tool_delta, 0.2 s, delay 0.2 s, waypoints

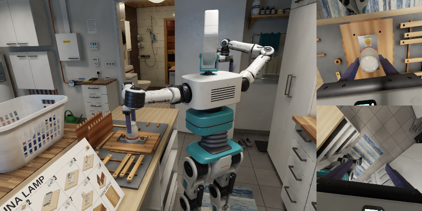R 511 327 1601, 0 100 0, 91 0 42, 128. L -182 535 1130, 0 100 0, -21 0 -98, 74. Base. Camera 647, -1 33 94, 100 3 0

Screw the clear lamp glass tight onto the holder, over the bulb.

R500500500 L501500501500500556496 B499500500
